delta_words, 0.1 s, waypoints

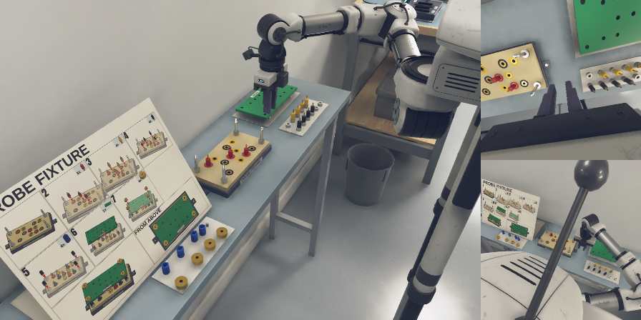R 76 604 1022, -1 100 0, 51 0 86, 20. Base. Camera 710, -1 61 79, 100 1 0

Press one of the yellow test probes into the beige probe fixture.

R right 22 down 2 away 25 tipaway 0 B500500500
